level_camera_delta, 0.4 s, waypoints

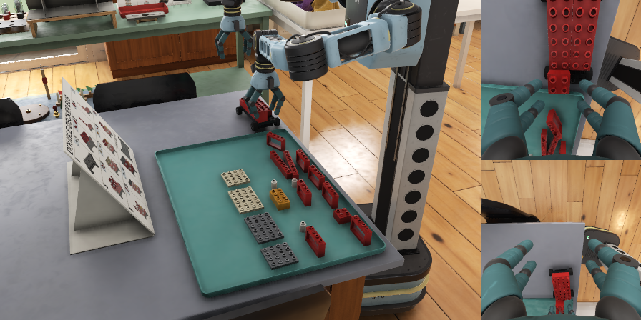R -40 588 1703, 0 100 -1, 95 0 30, 80, tips 19 -48 131, 19 48 131, -19 48 131, -19 -48 131. L 55 675 1397, -3 100 -1, 92 3 38, 53, tips 19 34 131, 19 -35 131, -19 -34 131, -19 34 131. Base. Camera 1510, -2 52 85, 100 3 0

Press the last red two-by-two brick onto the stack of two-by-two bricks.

R501501500501501500501t500499500i500501500m500500500r500499500 L506462483500500499499t500500500i500500500m500500500r500501500 B500500500
